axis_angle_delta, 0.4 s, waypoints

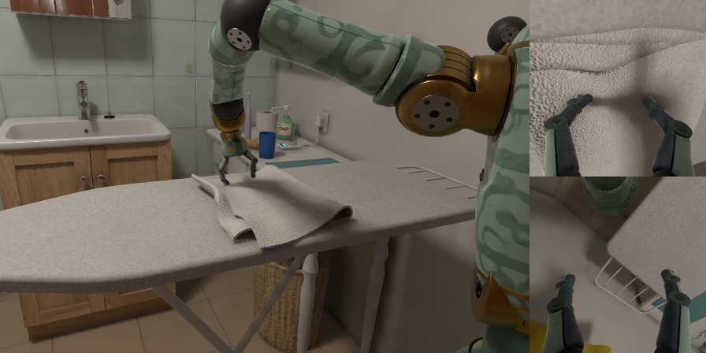R 352 45 1054, 0 0 -100, 0 100 0, 83, tips 0 -50 96, 0 49 97. L 211 523 908, 21 -10 -97, 65 -72 22, 50, tips 0 31 97, 0 -30 96. Camera -543 208 1195, 89 31 -33, 34 -94 5

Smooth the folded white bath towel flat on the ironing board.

right position: 0.0 0.1 0.0
left position: 1.6 1.5 -0.1; rotation: 0.34 -0.70 0.63 0.3; gripper: 5.1; thumb: 0.0 0.0 0.0; index: 0.0 0.0 0.0
